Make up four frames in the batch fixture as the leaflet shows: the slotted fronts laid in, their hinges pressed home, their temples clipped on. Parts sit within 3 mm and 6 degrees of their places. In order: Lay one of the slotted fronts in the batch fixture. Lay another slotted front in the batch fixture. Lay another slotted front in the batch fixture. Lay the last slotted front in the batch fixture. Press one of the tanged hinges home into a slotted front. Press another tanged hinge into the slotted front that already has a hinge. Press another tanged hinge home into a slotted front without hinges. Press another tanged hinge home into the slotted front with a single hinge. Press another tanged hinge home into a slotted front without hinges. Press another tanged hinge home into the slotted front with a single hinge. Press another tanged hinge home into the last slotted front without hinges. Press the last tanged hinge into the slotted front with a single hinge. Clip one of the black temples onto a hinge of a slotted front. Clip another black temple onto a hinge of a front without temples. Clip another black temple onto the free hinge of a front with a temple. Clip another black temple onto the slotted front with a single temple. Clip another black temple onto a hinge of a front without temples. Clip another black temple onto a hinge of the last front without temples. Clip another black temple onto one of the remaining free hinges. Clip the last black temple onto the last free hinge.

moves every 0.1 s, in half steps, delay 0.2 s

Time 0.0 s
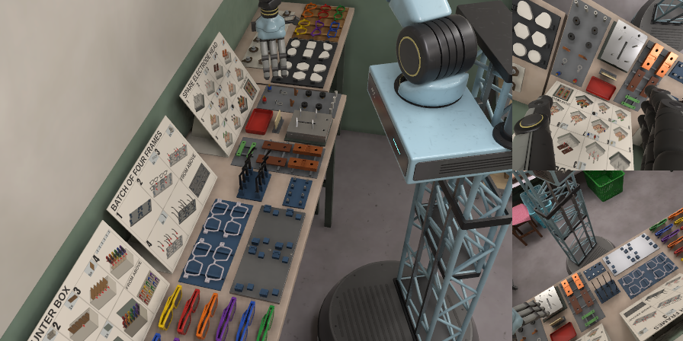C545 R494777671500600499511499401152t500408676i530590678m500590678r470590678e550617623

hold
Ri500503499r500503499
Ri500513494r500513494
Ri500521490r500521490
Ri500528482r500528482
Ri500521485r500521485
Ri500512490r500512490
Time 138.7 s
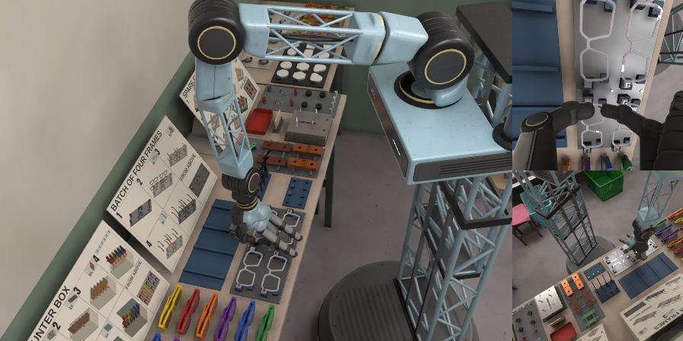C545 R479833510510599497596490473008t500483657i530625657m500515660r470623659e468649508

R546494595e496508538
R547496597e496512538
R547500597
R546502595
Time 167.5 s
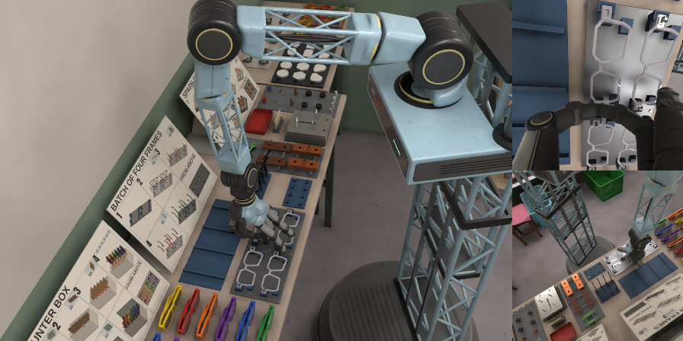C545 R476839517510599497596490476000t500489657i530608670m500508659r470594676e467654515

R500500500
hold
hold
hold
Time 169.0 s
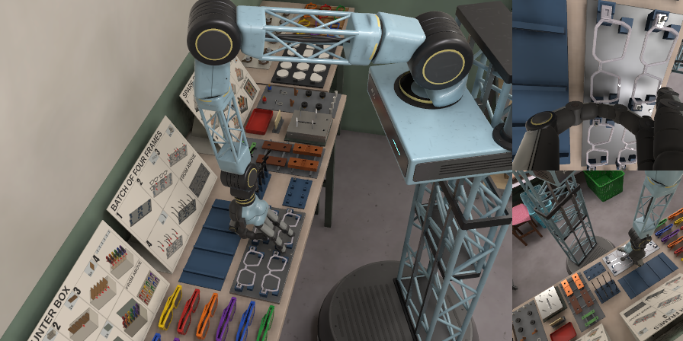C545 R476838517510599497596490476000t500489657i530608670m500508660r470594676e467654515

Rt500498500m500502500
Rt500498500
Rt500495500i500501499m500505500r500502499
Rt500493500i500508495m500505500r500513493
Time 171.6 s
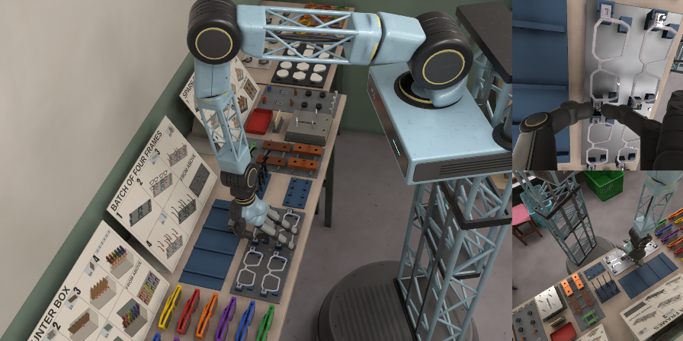C545 R476838516510599497596490476010t500482658i530623659m500515660r470625656e467653515

hold
Rt500504500i500502498m500497501
Rt500505500m500496501
Rt500505500m500495501
Rt500505500m500495500
Rt500504500m500494500
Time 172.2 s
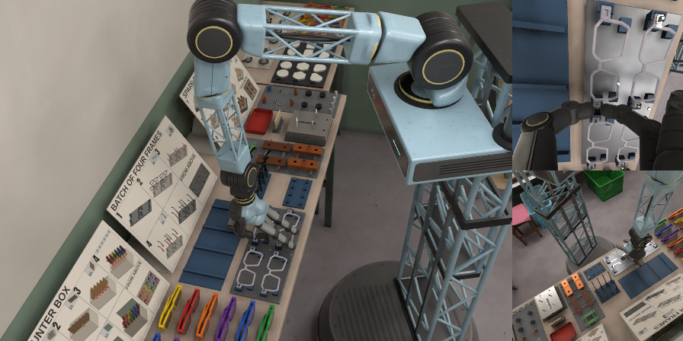C545 R476837516510599497596490476006t500484658i530622660m500514660r470625656e467653515

Rt500504500
Rt500500499m500497498r500499501
Rt500503498i500501499m500494497r500496504
Rt500505497i500496503m500491495r500493506
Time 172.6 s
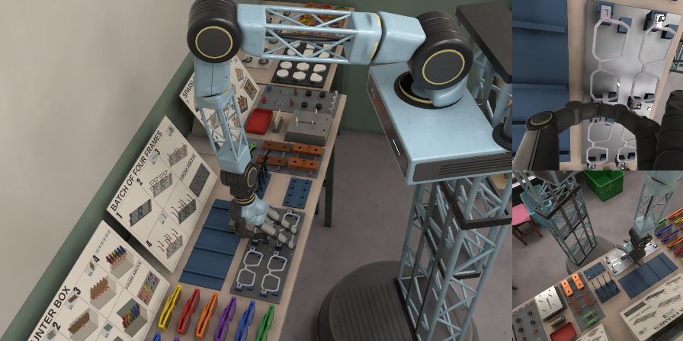C545 R476837516510599497596490476000t500488659i530621660m500509661r470625656e467653515

Ri500493506m500491495r500493506
Rt500505497i500492506r500492506
Ri500494504r500492506
Ri500495503r500492506
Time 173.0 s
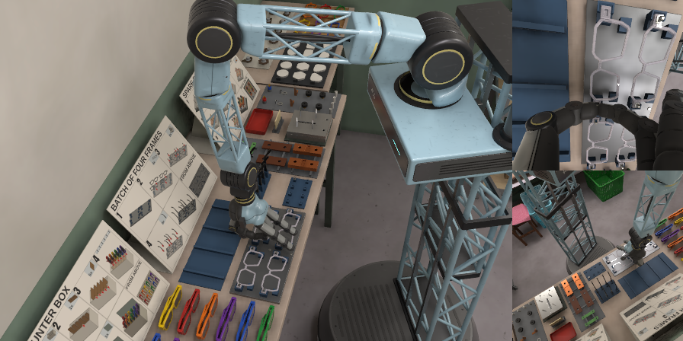C545 R476837516510599497596490476000t500488658i530616665m500508661r470619662e467653515

Ri500494504r500492505
Ri500493504r500492505
Ri500493504r500492505
R501500502r500492505
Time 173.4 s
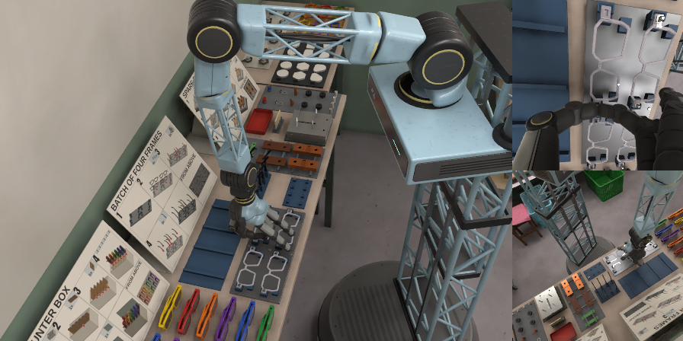C545 R476837516510599497596490476000t500488658i530609669m500508661r470611668e467653515

Ri500496502r500493504
Ri500496502
Ri500496502
Ri500496502r500498501
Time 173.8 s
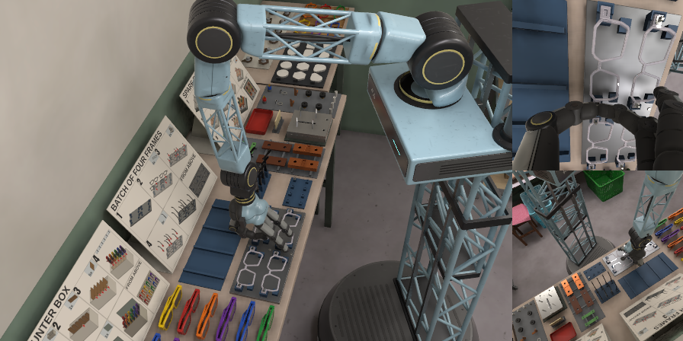C545 R476837516510599497596490476000t500488658i530602673m500508661r470601674e467653515

R500502500r500498501
Ri500497501
R500502500
R502502499r500499500
R502504499i500499500
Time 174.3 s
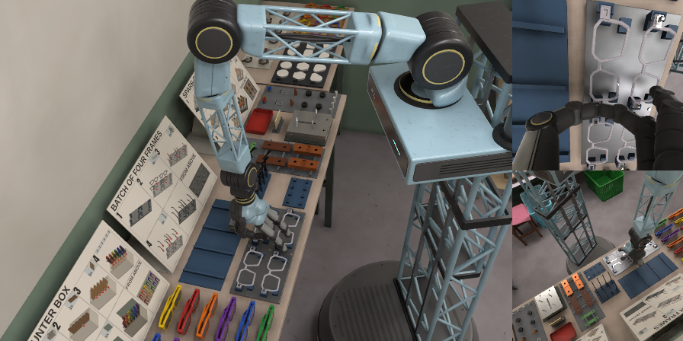C545 R476838516510599497596490476000t500488658i530596676m500508661r470598675e467653515

Rr500499500
R501506502r500498501
hold
R501506502
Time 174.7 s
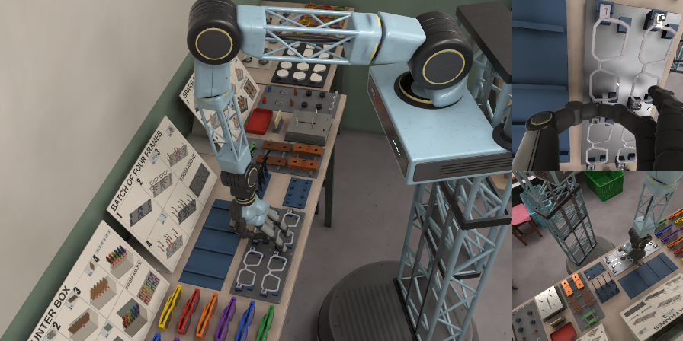C545 R476838516510599497596490476000t500488658i530595676m500508661r470596676e467653514

hold
hold
R498504501
hold
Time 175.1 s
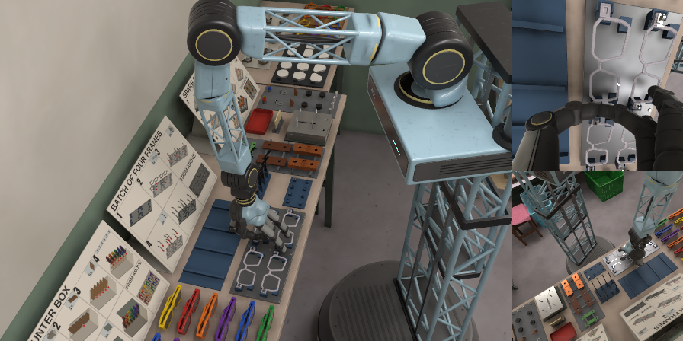C545 R476838516510599497596490476000t500488658i530595676m500508660r470595677e467654514

hold
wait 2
Rm500494497
Rt500501500m500498499
Rt500499500m500501500
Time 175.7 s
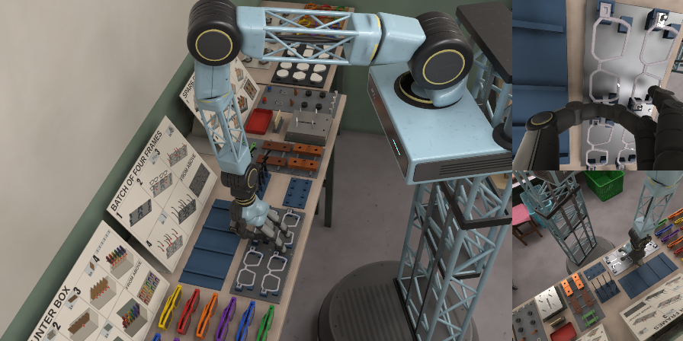C545 R476839516510599497596490476000t500490657i530595676m500507660r470595677e467654515

hold
Rt500498500m500502500
Rt500498500m500502500
Rt500496500m500504500
Rt500494500i500509496m500507500r500508496
Rt500496500i500517491r500517491
Ri500517491r500517490
Ri500516489r500516489
